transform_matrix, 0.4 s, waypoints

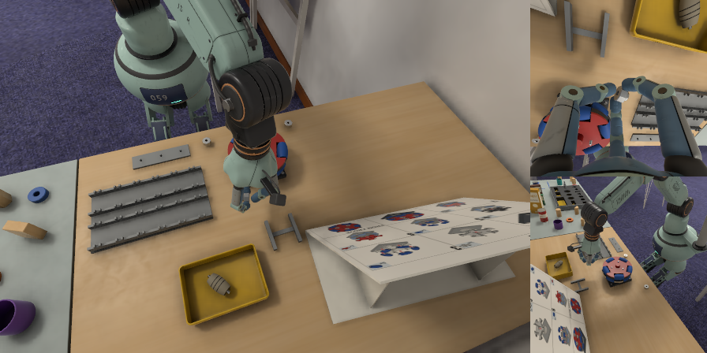R 561 233 90, 12 -8 -99, -17 -98 6, 15, tips 0 -13 142, 16 4 144, -17 4 145. Base. Camera 791 215 572, -49 11 -86, 17 98 3
matrix: 0.977 -0.175 0.124 0.561 -0.165 -0.983 -0.082 0.233 0.137 0.060 -0.989 0.090; gripper: 0.015; thumb: 0.000 -0.013 0.142; index: 0.016 0.004 0.144; middle: -0.017 0.004 0.145
base: 0.000 0.000 0.000

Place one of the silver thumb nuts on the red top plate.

matrix: 0.860 0.433 0.270 0.552 0.484 -0.860 -0.163 0.259 0.161 0.271 -0.949 0.106; gripper: 0.001; thumb: 0.000 -0.012 0.142; index: 0.004 0.003 0.139; middle: -0.005 0.002 0.140
